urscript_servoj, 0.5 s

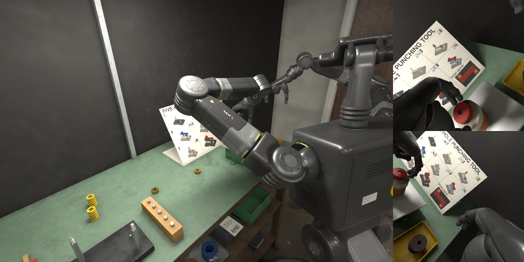R joints 117 44 -79 95 100 -76 10, 521 -137 239, 0 0 -100, 71 70 0, 78, tips 15 0 125, 24 93 125, 6 94 126, -10 40 66, -22 39 60. L joints 136 34 -102 120 85 -84 93, 444 96 181, 0 0 -100, -99 -14 0, 46, tips 15 -17 124, 23 -78 125, 6 -77 125, -10 -40 63, -22 -40 57. Torso joints 205. Base. Camera -298 551 553, 87 -26 -42, -31 -95 -7
servoj([2.0348, 0.7749, -1.3803, 1.6564, 1.7492, -1.3235, 0.1743]) # right
rq_move(47) # right
set_thumb([0.015, 0.000, 0.125]) # right
set_index([0.024, 0.093, 0.125]) # right
set_middle([0.006, 0.094, 0.126]) # right
set_ring([-0.010, 0.040, 0.066]) # right
set_little([-0.022, 0.039, 0.060]) # right
servoj([2.3684, 0.6003, -1.7882, 2.1017, 1.4815, -1.4690, 1.6247]) # left
rq_move(133) # left
set_thumb([0.015, -0.017, 0.124]) # left
set_index([0.023, -0.078, 0.125]) # left
set_middle([0.006, -0.077, 0.125]) # left
set_ring([-0.010, -0.040, 0.063]) # left
set_little([-0.022, -0.040, 0.057]) # left
set_torso([0.205])
set_base([0.000, 0.000, 0.0000])

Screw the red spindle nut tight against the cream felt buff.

rq_move(46) # right
set_little([-0.021, 0.039, 0.060]) # right
servoj([2.4593, 0.2152, -1.9993, 1.7249, 1.9274, -1.8304, 2.5204]) # left
set_index([0.023, -0.078, 0.126]) # left
set_ring([-0.010, -0.040, 0.066]) # left
set_little([-0.022, -0.040, 0.059]) # left
